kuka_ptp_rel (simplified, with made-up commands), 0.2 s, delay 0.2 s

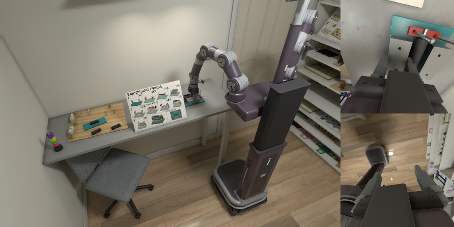R joints 59 11 0 117 0 52 -59, 231 -471 329, 0 0 -100, 0 -100 0, 94. L joints 17 41 34 84 0 21 73, 443 304 52, 0 0 -100, 100 -1 0, 49. Torso joints 903. Base. Camera -842 917 1094, 73 -23 -65, -34 -94 -5

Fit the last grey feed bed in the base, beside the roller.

R: PTP_REL {A1 0.20, A2 -0.09, A3 0.00, A4 0.09, A5 0.06, A6 -0.02, A7 -0.23}
L: PTP_REL {A1 0.03, A2 -0.26, A3 0.14, A4 0.29, A5 0.01, A6 -0.22, A7 -0.03}
L: GRIP(64.1)
